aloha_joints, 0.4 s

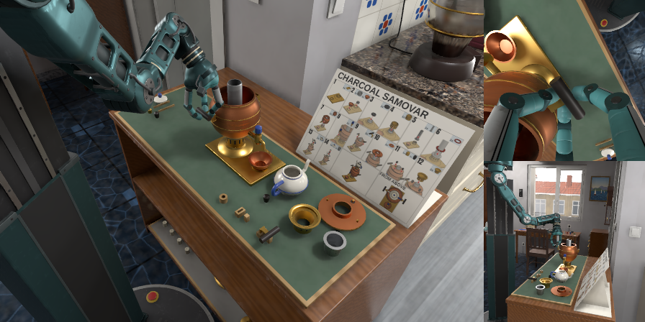R joints -99 30 72 -43 -108 -88, 83 450 207, 3 0 -100, -100 7 -3, 15, tips 0 -15 151, 17 10 152, -11 6 152. Torso joints 841. Base. Camera 475 -305 778, -26 70 -67, 94 35 0
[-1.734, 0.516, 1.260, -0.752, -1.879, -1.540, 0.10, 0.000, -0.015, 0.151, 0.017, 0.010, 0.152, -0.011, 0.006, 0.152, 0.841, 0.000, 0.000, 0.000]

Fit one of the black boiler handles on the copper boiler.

[-1.734, 0.516, 1.259, -0.752, -1.878, -1.539, 0.16, 0.000, -0.022, 0.152, 0.022, 0.013, 0.152, -0.018, 0.010, 0.152, 0.841, 0.000, 0.000, 0.000]
